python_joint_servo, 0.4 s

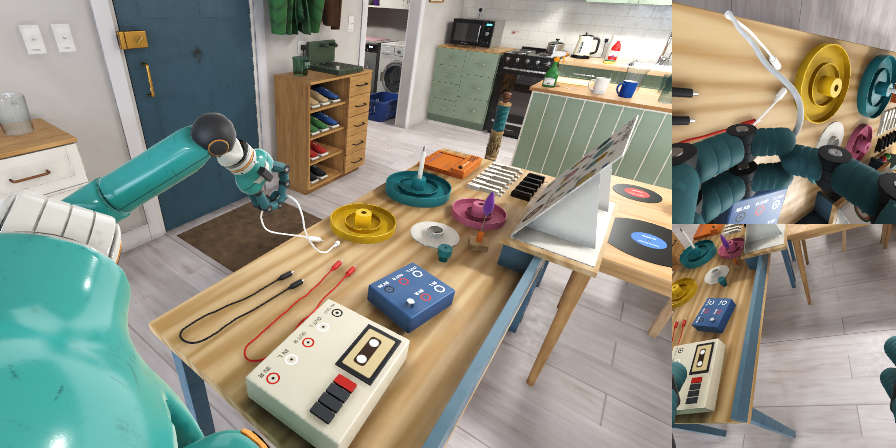R joints 69 76 -18 124 98 -70 124, 432 -138 433, 51 62 -59, 64 -74 -22, 126, tips 0 -75 146, 12 74 147, -12 74 147. L joints -27 56 57 126 54 -87 -144, 267 636 219, 51 41 -75, 57 50 66, 0, tips 0 7 131, 12 -2 131, -12 -1 130. Torso joints 482. Base. Camera 180 -108 607, 24 82 -52, 97 -25 4
right.servo_j([1.204, 1.331, -0.306, 2.171, 1.703, -1.216, 2.164])
right.gripper.move(0.126)
right.move_thumb(0.000, -0.075, 0.146)
right.move_index(0.012, 0.074, 0.147)
right.move_middle(-0.012, 0.074, 0.147)
left.servo_j([-0.467, 0.971, 1.003, 2.205, 0.942, -1.510, -2.517])
left.gripper.move(0.000)
left.move_thumb(0.000, 0.007, 0.131)
left.move_index(0.012, -0.002, 0.131)
left.move_middle(-0.012, -0.001, 0.130)
torso.move(0.482)
base.move(0.000, 0.000, 0.000)

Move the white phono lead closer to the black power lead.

right.servo_j([1.206, 1.332, -0.305, 2.172, 1.703, -1.217, 2.165])
left.servo_j([-0.552, 0.905, 0.952, 2.251, 1.040, -1.615, -2.503])
left.move_thumb(0.000, -0.009, 0.118)
left.move_index(0.012, 0.010, 0.122)
left.move_middle(-0.012, 0.010, 0.122)
